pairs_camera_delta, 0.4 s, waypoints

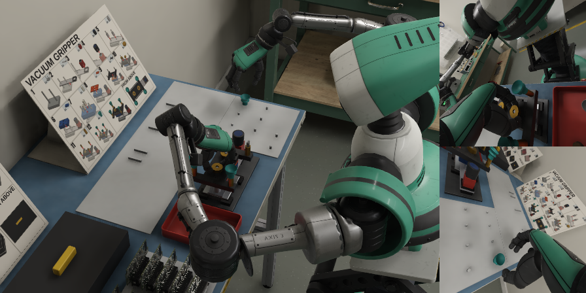R 76 -185 1865, -4 68 74, -91 27 -30, 44, tips 15 18 124, 23 77 125, 6 76 125, -10 40 66, -21 39 59. L -7 50 1542, -5 62 78, -94 24 -25, 20, tips 16 -30 124, 24 -66 125, 6 -64 125, -10 -40 61, -21 -39 55. Base. Camera 1169, 0 -75 -66

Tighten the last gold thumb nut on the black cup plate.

R: position x=+0 y=+0 z=-1 grip=+1 thumb thumb_x=+0 thumb_y=+1 thumb_z=+0 index index_x=+0 index_y=+0 index_z=+0 middle middle_x=+1 middle_y=+0 middle_z=+0 ring ring_x=+0 ring_y=+0 ring_z=+0 little little_x=+0 little_y=+0 little_z=-1 | L: position x=+1 y=+1 z=-1 rotation rx=-0.9 ry=-23.1 rz=-20.2 grip=+6 thumb thumb_x=+0 thumb_y=+3 thumb_z=+0 index index_x=+0 index_y=-3 index_z=+0 middle middle_x=+0 middle_y=-4 middle_z=+0 ring ring_x=+0 ring_y=+0 ring_z=+2 little little_x=+0 little_y=+0 little_z=+1 | base forward=+0 left=+0 turn_left=+0.0
